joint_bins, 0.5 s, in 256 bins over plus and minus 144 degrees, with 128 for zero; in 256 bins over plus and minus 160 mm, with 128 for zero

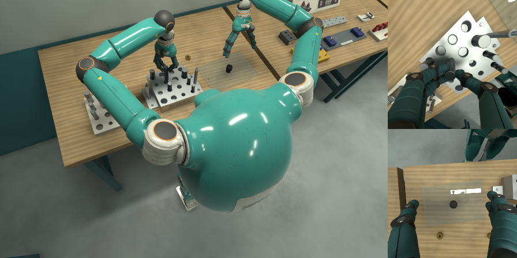R joints 74 68 -48 102 110 -115 -34, 372 -273 1047, -34 1 -94, 2 100 0, 126, tips 0 -75 146, 12 74 147, -12 74 147. L joints 89 43 -64 102 -88 97 -58, 424 67 1008, 0 0 -100, -71 -70 0, 10, tips 0 13 145, 12 -15 146, -12 -14 146. Torso joints 486. Base. Camera -211 302 1771, 37 -26 -89, -43 -90 8

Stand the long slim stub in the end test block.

128 128 128 128 128 128 128 255 128 128 128 128 128 128 128 128 128 127 129 128 130 128 128 129 0 128 128 128 128 128 128 128 128 128 128 128 128 128
